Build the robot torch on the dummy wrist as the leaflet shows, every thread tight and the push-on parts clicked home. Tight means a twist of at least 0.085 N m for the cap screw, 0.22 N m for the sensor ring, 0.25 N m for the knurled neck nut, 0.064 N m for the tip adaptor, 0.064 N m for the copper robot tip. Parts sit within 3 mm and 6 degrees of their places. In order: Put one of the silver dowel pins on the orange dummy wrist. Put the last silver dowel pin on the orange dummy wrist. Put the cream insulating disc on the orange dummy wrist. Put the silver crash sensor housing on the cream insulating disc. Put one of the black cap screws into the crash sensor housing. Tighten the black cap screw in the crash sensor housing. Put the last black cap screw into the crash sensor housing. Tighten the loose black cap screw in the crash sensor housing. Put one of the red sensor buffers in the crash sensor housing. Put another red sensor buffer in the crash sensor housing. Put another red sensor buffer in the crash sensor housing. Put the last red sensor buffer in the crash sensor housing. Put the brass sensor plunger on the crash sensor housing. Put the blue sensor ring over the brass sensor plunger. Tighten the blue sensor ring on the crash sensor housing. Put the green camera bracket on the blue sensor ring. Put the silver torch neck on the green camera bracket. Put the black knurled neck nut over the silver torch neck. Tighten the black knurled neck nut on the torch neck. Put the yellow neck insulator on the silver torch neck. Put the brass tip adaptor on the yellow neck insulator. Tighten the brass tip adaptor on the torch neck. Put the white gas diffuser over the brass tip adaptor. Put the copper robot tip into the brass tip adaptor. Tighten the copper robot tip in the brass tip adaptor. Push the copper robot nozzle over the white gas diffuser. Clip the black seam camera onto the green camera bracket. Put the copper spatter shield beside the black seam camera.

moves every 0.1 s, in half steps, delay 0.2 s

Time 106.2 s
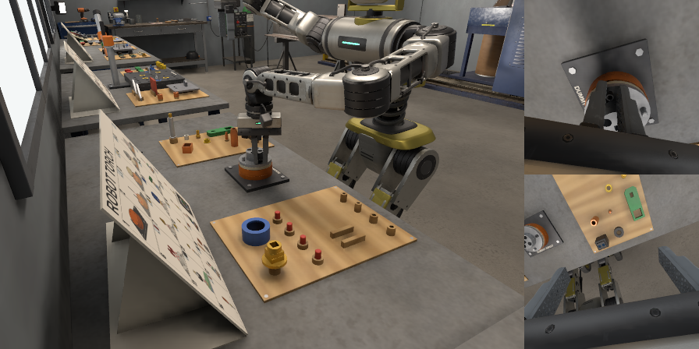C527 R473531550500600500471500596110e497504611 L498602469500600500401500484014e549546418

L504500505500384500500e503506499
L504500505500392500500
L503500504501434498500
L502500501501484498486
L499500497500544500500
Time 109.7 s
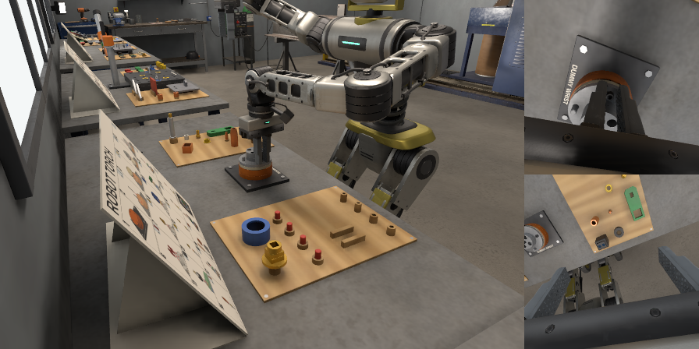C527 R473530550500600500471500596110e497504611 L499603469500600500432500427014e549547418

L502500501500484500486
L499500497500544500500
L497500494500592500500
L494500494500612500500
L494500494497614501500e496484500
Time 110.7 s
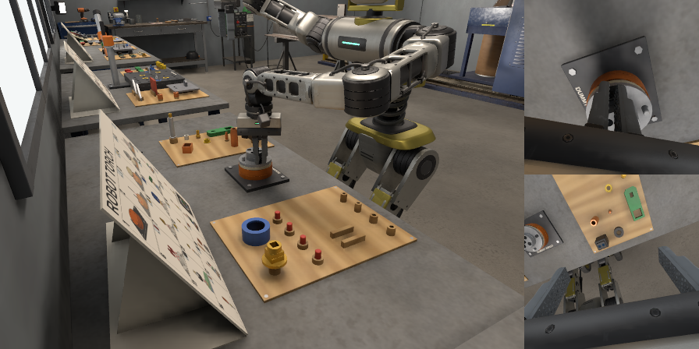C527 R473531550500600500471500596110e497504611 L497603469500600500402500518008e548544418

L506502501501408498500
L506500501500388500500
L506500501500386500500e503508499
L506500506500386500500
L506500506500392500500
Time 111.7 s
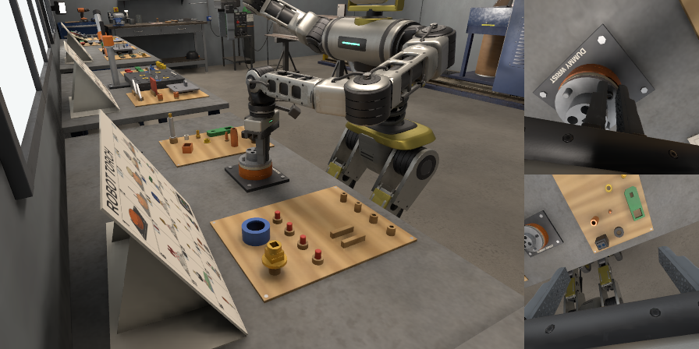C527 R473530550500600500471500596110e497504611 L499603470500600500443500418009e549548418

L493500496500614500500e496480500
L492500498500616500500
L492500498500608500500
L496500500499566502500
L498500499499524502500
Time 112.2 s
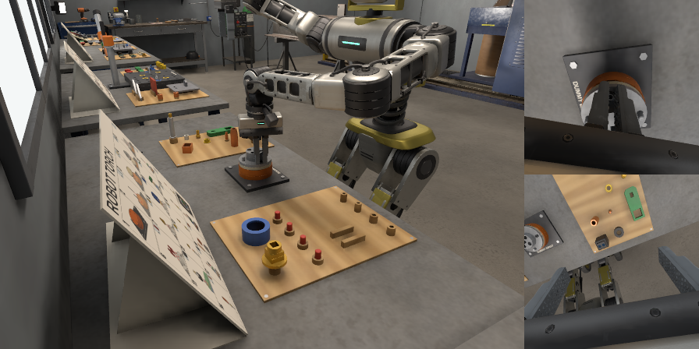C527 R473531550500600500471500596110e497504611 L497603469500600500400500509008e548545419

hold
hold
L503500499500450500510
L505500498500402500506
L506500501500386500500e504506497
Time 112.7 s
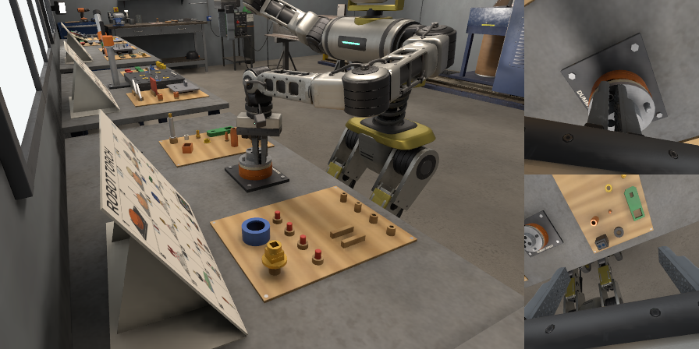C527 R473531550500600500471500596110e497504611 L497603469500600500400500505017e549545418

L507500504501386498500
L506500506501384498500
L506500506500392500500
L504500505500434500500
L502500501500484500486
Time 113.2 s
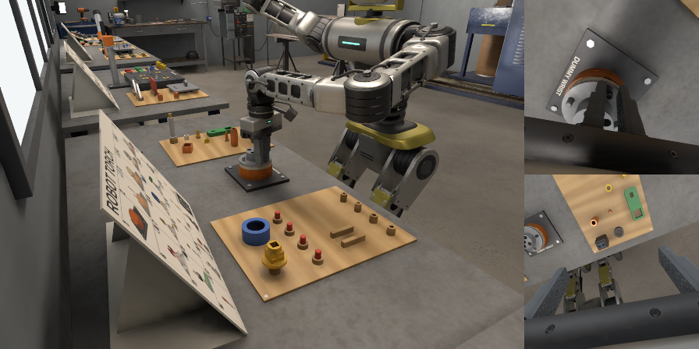C527 R473530550500600500471500596110e497504611 L499603470500600500447500415014e549548418

L497500496500544500500
L495500493500592500500e496484500
L494500494500612500500e496480498
L493500496499616502500
L492500498499616502500
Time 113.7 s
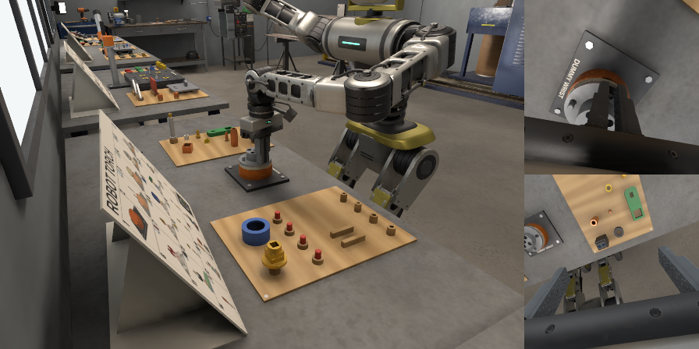C527 R473530550500600500471500596110e497504611 L498603469501600500414501448009e549546418

L492500498499606502500
L496500500499566502500
L498500499499516502510
L503500499500456500505
L507500499500408500500e504504497
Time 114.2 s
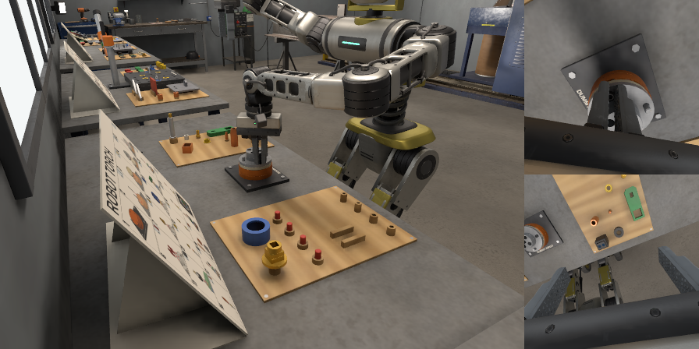C527 R473531550500600500471500596110e497504611 L497603469500600500401500517019e548545419

L508502502500388500500
L507502504500386500500
L507500504501384498500
L504498505500392500500e499504502
L503500504500434500500
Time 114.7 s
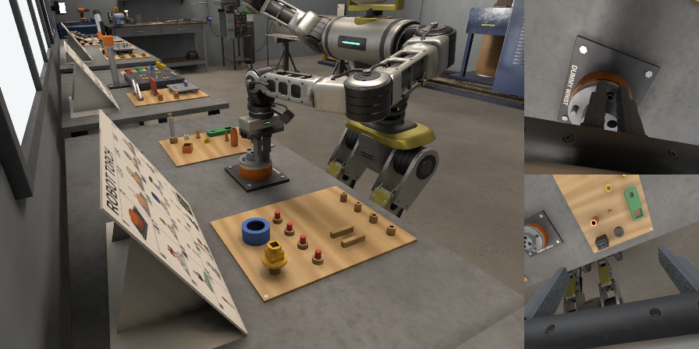C527 R473531550500600500471500596110e497504611 L499603469500600500432500427014e549548418

L499500502500484500486
L497502496500544500500
L496500495500592500500
L494500494500612500500
L494500494500616500500
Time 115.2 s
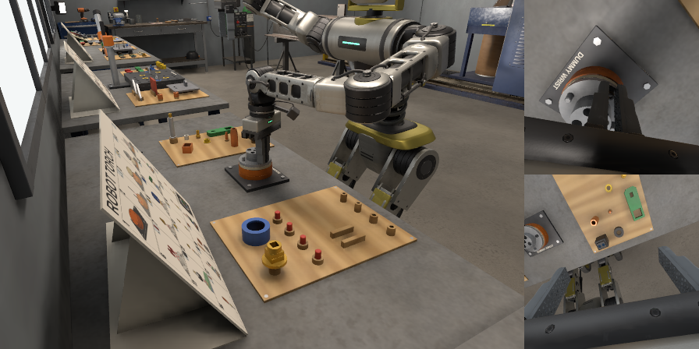C527 R473530550500600500471500596110e497504611 L499603470500600500427500431009e549547418

L493500496500616500500
L492500498499606502500e494486503
L496500500499566502500
L498500499499516502510
L503500499500456500505
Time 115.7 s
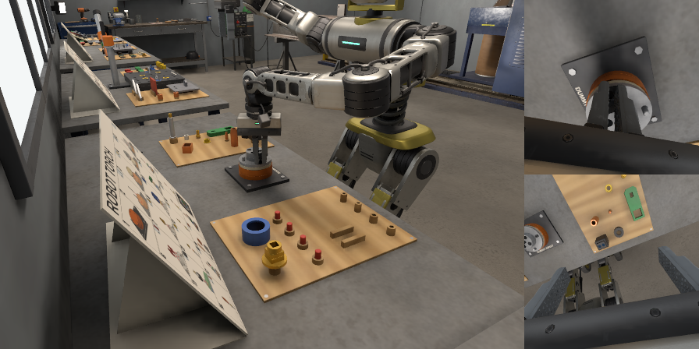C527 R473530550500600500471500596110e497504611 L497603469500600500402500518009e548544419

L505500498500408500500
L506500501500388500500
L507502504500386500500e504506497
L506500506500386500500
L506500506500392500500
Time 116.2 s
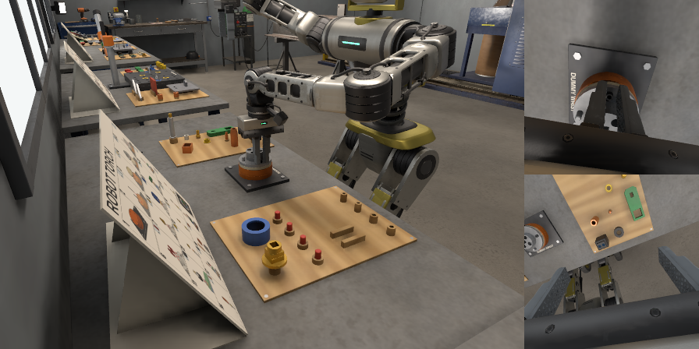C527 R473531550500600500471500596110e497504611 L498603469500600500417500444014e549547418

L503500504500432500500
L500500500500484500486
L497500496500546500500
L497500494500592500500
L494500494500610500500
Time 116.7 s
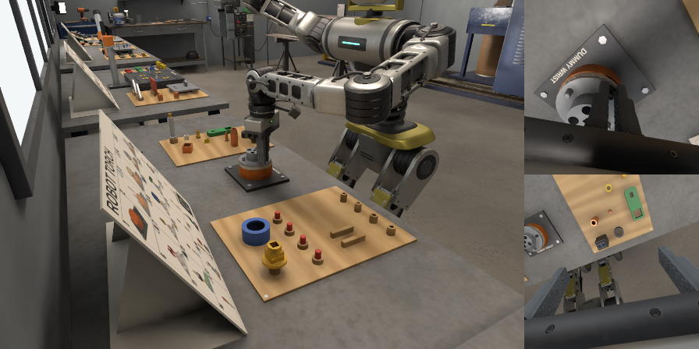C527 R473530550500600500471500596110e497504611 L499603470500600500442500418009e549548418

L493500496500614500500e496482500
L493500496500616500500
L492500498499608502500
L496500500499566502500
L498500499499516502510
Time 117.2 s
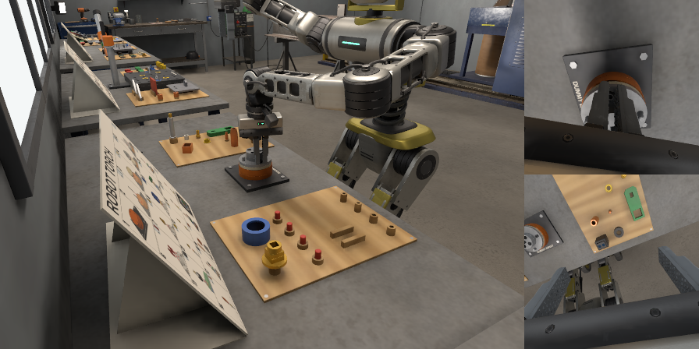C527 R473531550500600500471500596110e497504611 L497603469500600500400500509009e549545418

L503500499500456500505
L507500499500408500500
L508500502500388500500e503506499
L507500504500386500500e499504502
L504500505500384500500e503508499
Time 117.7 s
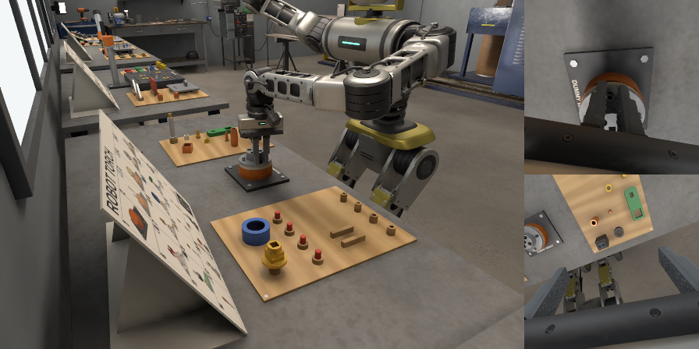C527 R473530550500600500471500596110e497504611 L498603469500600500407500463014e549546418

L504500505501392498500
L503500504501434498500
L502502501500484500486
L499500497500544500500
L497500494500592500500
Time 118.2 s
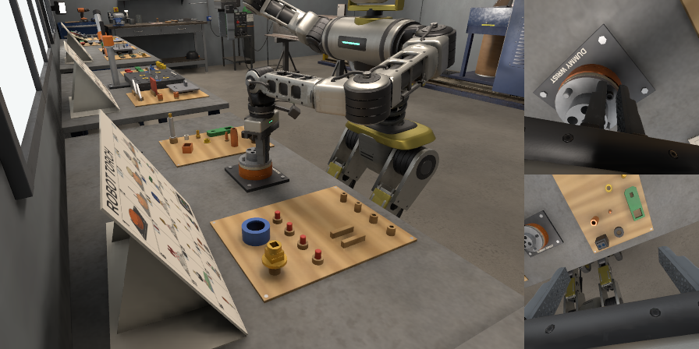C527 R473531550500600500471500596110e497504611 L499603470500600500454500411009e549548418

L494500494500612500500
L493500496499616502500
L493500496499616502500e496482500
L492500498499606502500
L496500500499566502500
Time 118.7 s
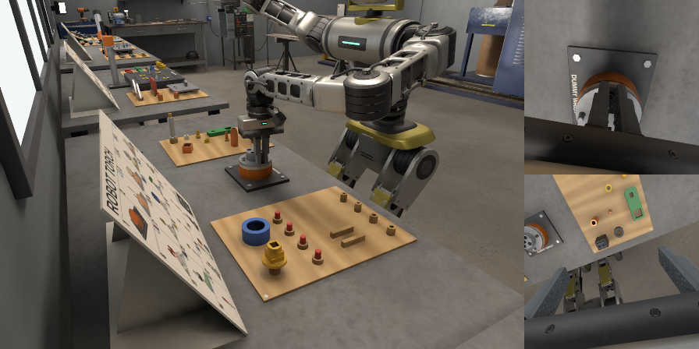C527 R473531550500600500471500596110e497504611 L498603469500600500401500490008e549545418

L498500499499516502510
L503500499500456500506
L507500499500408500500
L506500501500388500500
L505500503500386500500e503506499
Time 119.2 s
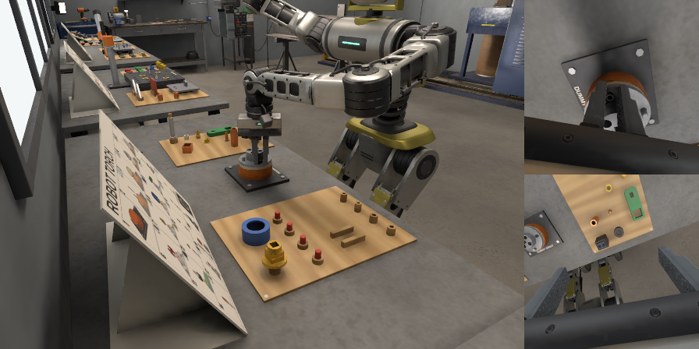C527 R473530550500600500471500596110e497504611 L498603469500600500401500484014e549546418

L506500506500386500500
L506500506500392500500
L503500504501432498500
L500500500501484498486
L499500497500546500500
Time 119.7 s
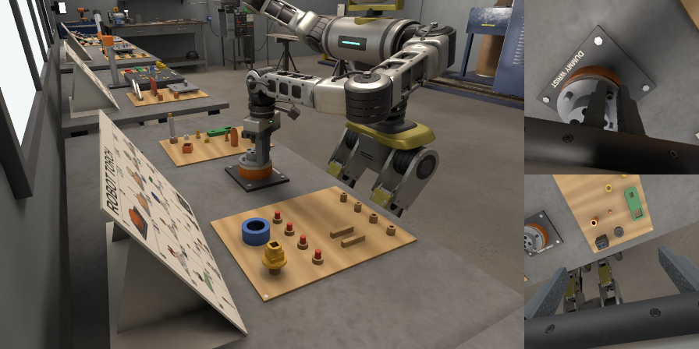C527 R473531550500600500471500596110e497504611 L499603470500600500455500411014e549548419

L496500495500592500500
L494500494500612500500e496482498
L493500496499614502500e496482498
L493500496499614502500e495484502
L492500498499608502500
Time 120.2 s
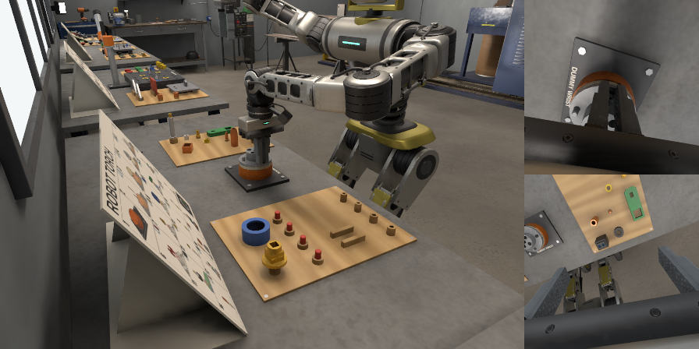C527 R473531550500600500471500596110e497504611 L498603469500600500405500468008e549546418

L496500500499568502500
L498500499
L499500497500504500500
hold
hold
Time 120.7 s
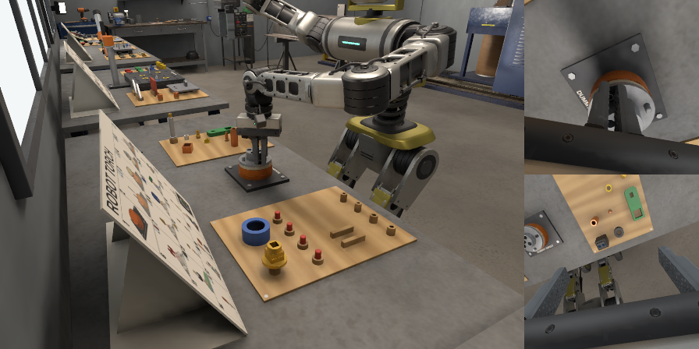C527 R473531550500600500471500596110e497504611 L497603469500600500402500520008e548544419

L503500499500450500510
L505500498500402500506
L508500502500386500500
L507500504500384500500
L507500504501384498500e503508499
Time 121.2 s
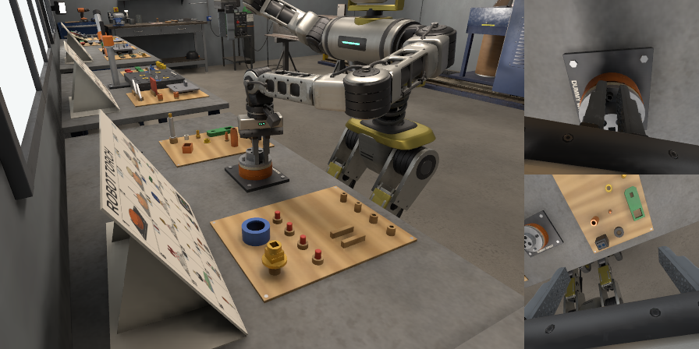C527 R473530550500600500471500596110e497504611 L498603469500600500407500463014e549546418

L504500505501394498500e499504502
L503500504500434500500
L501500503500484500486
L499500497500544500500
L495500493500592500500
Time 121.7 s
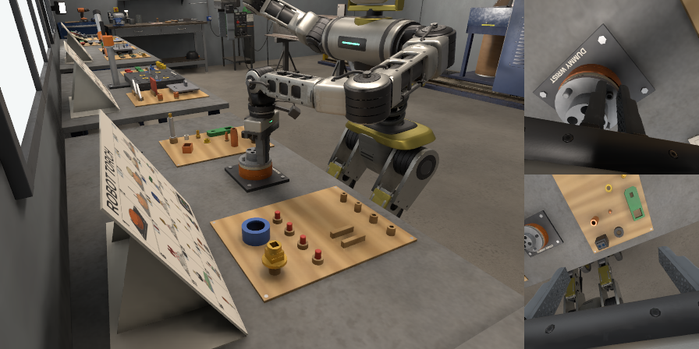C527 R473530550500600500471500596110e497504611 L499603470500600500454500411009e549548418

L494500494500612500500
L493500496499616502500
L493500496499616502500e495484502
L492500498499606502500e495484502
L496500500499566502500
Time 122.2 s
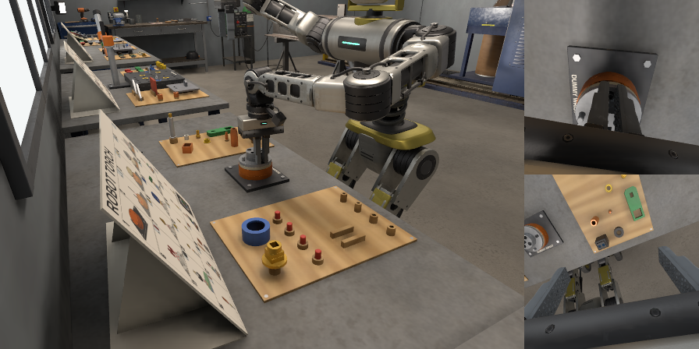C527 R473530550500600500471500596110e497504611 L497603469500600500401500490009e549545418

L498500499499516502510
L503500499500456500505
L507500499500408500500
L506500501500388500500
L505500503500386500500e503506499
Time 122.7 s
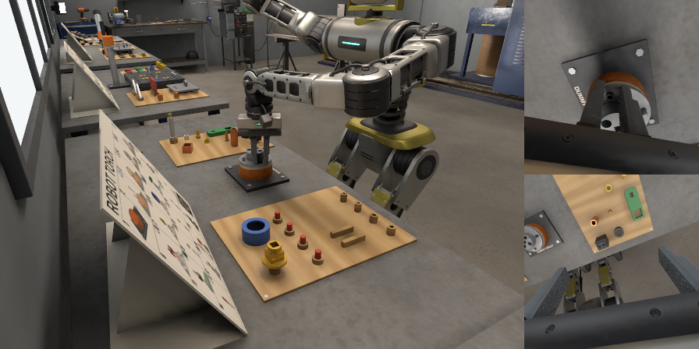C527 R473531550500600500471500596110e497504611 L498603469500600500401500484014e549546418

L506500506500384500500
L506500506500392500500
L503502504501434498500
L500502500500484500486
L499500497500544500500
